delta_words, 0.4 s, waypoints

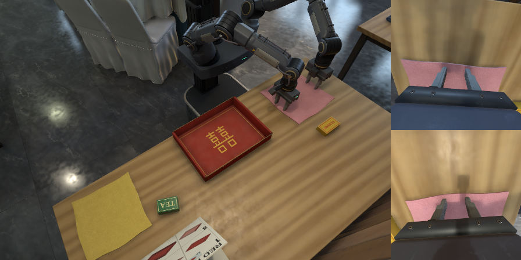R 337 910 723, 0 100 0, -56 0 83, 45. L 513 910 846, 0 100 0, 57 0 -82, 44. Base. Camera 1706, -7 83 55, 100 8 0

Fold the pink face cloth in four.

R down 4 tipaway 0 close 5 L right 1 down 3 tipaway 0 B500500500
